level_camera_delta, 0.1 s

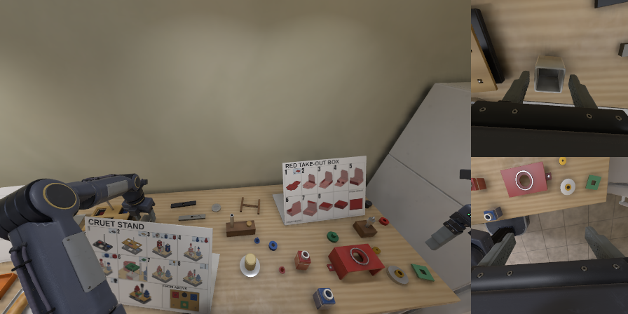R 531 405 200, 0 100 0, 100 0 1, 110. L -408 681 452, 0 100 -1, 100 0 -9, 61. Base. Camera 743, 0 60 80, 100 0 0

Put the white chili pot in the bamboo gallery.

R500500500 L499511499500500500500 B500500500
